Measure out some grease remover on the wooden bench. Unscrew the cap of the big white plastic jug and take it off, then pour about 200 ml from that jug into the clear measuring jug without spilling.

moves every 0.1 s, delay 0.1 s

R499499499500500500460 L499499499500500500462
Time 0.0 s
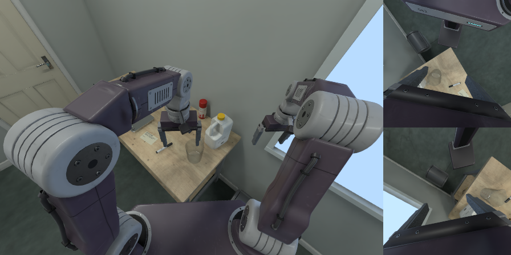C550 R586636347500600500400500497110e560543294 L491616332500600500400500497110e461537277

R498500499500501501460 L499499499500501500500
R497501499500501502460 L499499499500502500500
R494505500499504505460 L499500499500507500500
R489510501497507509468 L499500499500513500500
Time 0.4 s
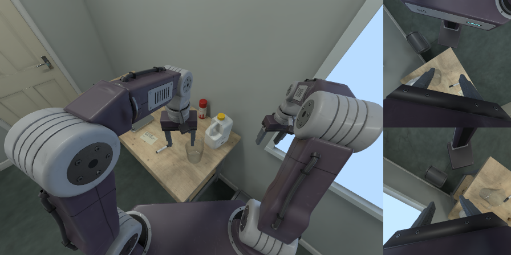C550 R585636347498600500400498498061e561543294 L491615332500600500400500499072e461537277

R485513502495510512500 L499499499500517500500
R482515504495511514500 L499499499500518500500
R481516505495511515500 L500500499500519500500
R481515505495512514500 L499500499500520500500
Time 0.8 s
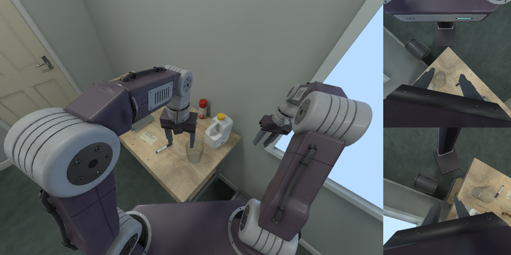C550 R579642349480598495403480513039e565548300 L491615332500600500403500523072e461537277

R482514505495512514500 L499500498500520500500
R481513504495512514500 L498499498500519500500
R481512504495512515500 L499499498500519500500
R482512506495513514500 L499499499500520500500
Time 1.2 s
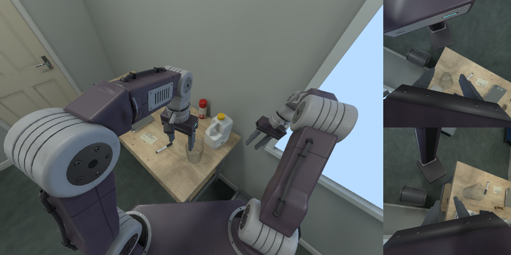C550 R571648351459591492412463531039e570555307 L491616332500600500413500550072e461537277

R483512507495513514500 L499499499500520500500
R482511507495512514500 L499499498500519500500
R483509507495512514500 L499499498500519500500
R484508507494513514500 L498499499500520500500
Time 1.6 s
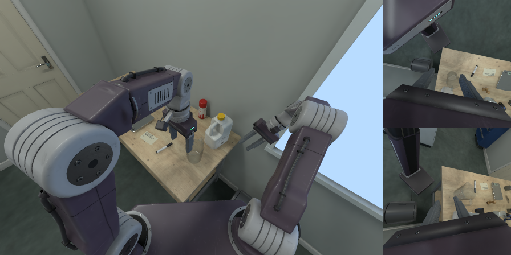C550 R564654355440580494429450549039e576564312 L491615332500600500431500573072e461537277

R485509508494513514500 L498499499500520500500
R485510509494513513500 L498499498500519500500
R486510509494513513500 L499500498500519500500
R487509509495513513500 L499500498500520500500
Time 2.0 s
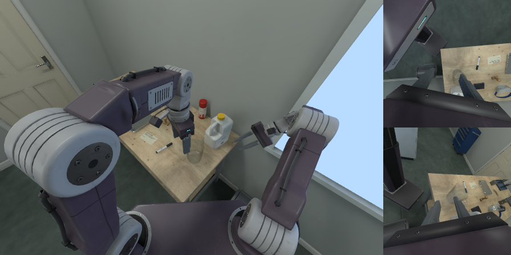C550 R558658359425566500450444566039e581573316 L491615332500600500455500589072e461537277

R487508509495513513500 L498500498500520500500
R489508509494513513500 L498500498500519500500
R490508510494513513500 L498500498500519500500
R491508510494513513500 L498500499500520500500
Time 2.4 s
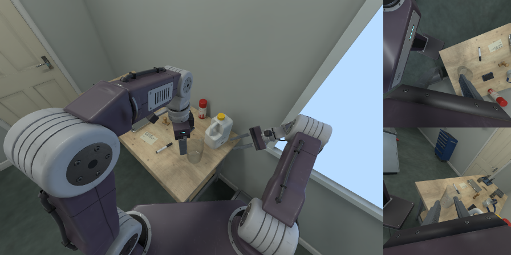C550 R554662363415551509474443578039e584582318 L491616332500600500482500598072e461537277

R491508511494514513500 L499499499500520500500
R492508512494514513500 L499499499500519499500
R492508511494514512500 L498499498500519499500
R493509511494514512500 L498499498500519500500
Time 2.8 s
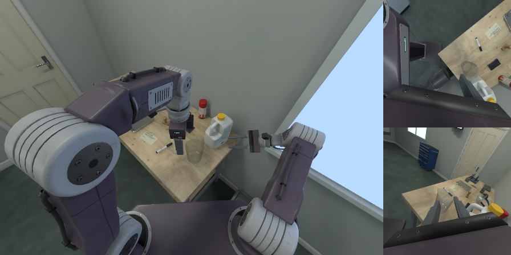C550 R551666369409536522500448585039e587592319 L491616332500600500511500599072e461537277

R494510510495514512500 L499499499501520500500
R495510511495514512500 L499500499501520500500
R496510511494514512500 L499500498500520500500
R497511511494514512500 L499499498500519500500
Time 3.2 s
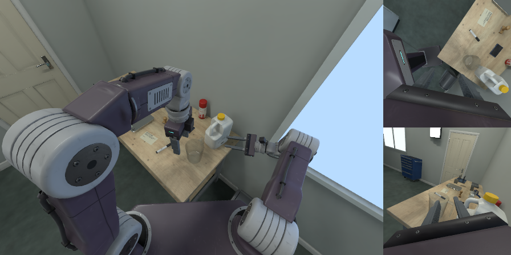C550 R549670374410522538526458587039e589600320 L491616332500600500539500592072e461537277

R497512510494515512500 L498499498500519500500
R498512510494515512500 L497499499500519500500
R499512509495515511500 L497499499500520500500
R500513509495515511500 L499499499500520500500
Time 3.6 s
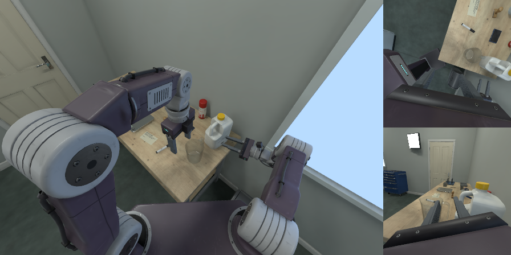C550 R548675378417511554550472582039e589609320 L490616332500600500563500578072e461537277

R501515508495515511500 L499499499500519500500
R501515508494515511500 L499500498500519500500
R501515508494515510500 L499500498500520500500
R500515508495515510500 L499499498500520500500
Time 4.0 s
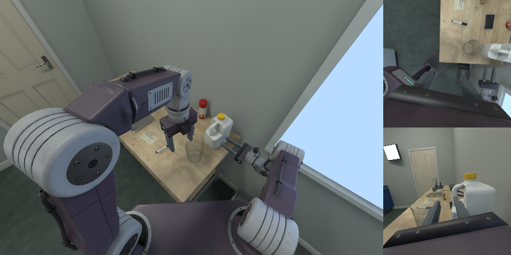C550 R549682383429503570570488571039e587618320 L490616332500600500583501556072e461537277

R498513510496513508500 L498499499500519500500
R494509513497510506500 L498499499500519499500
R492505513498506503500 L498499499500520499500
R493502509 L498499498500520500500
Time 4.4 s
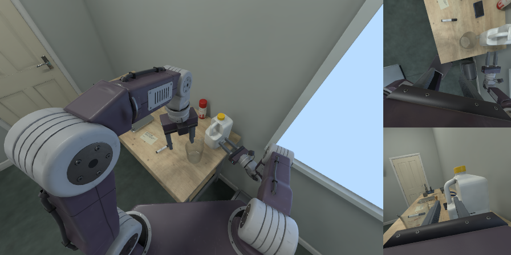C550 R548687388441500581581500559039e583624322 L491615332500600500595500531072e461537277

R496500504 L499500498500519500500
L500500498500519500500
L500500498500519500500
L499499498501518500500
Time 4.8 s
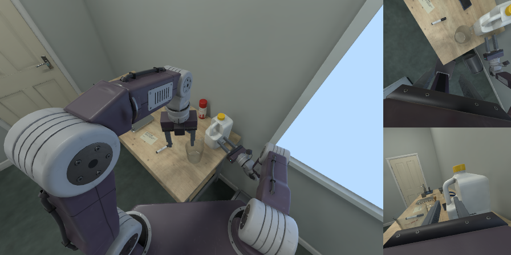C550 R547687390442500582582500558039e580625323 L491616332500600499600500503072e461537277

L498499499501514500500
L498499499500508500500
hold
L499500498500501499500
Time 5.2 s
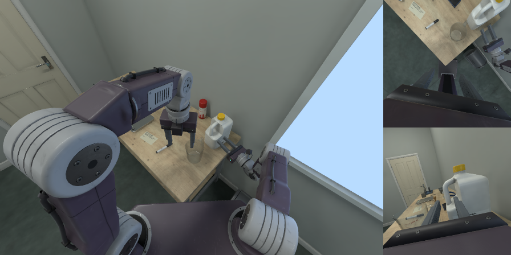C550 R547687390442500582582500558039e580625323 L491616332499600500599501485072e461537277

hold
hold
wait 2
R499498499
R498498498 L498499498
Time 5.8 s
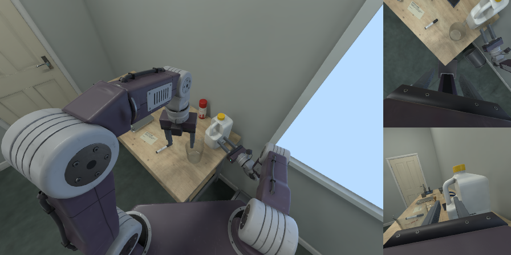C550 R547687390442500582582500558039e580625323 L491616332500600500599500485072e461537277

hold
R499498498 L498499497
L498499498
hold
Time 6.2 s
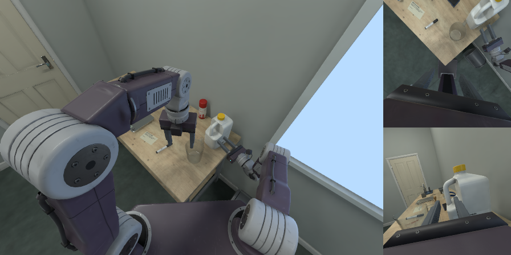C550 R547687389442500582582500558039e580624323 L490616332500600500599500485072e460537276

hold
R498499500
R496499502
R491499508
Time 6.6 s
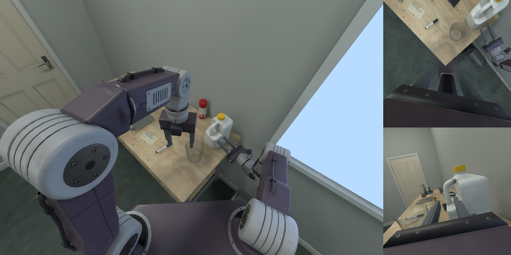C550 R547687390442500582582500558039e580624323 L490616332500600500599500485072e460537276

R485498514
R481498519
R482498522
R484498522
